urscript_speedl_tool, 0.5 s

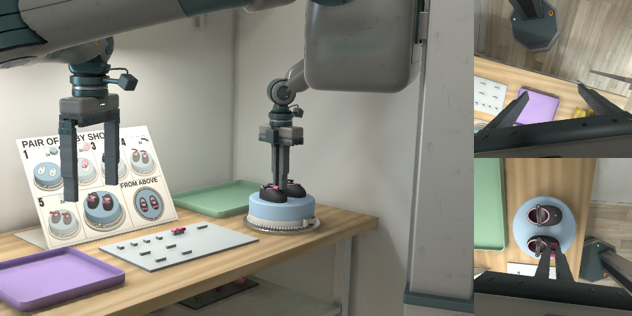R 128 418 1805, 2 100 -1, 67 -2 -74, 12. L -259 284 1181, 0 100 0, -33 0 -94, 128. Base. Camera 549, 0 19 98, 100 -2 0

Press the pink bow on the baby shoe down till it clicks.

speedl(in_tool([0.001, -0.001, -0.012, 0.00, 0.00, 0.00]), a=5) # right
rq_move(239) # right
speedl(in_tool([-0.001, -0.001, 0.000, 0.00, 0.00, 0.00]), a=5) # left
rq_move(0) # left
set_base([0.000, 0.000, 0.000])
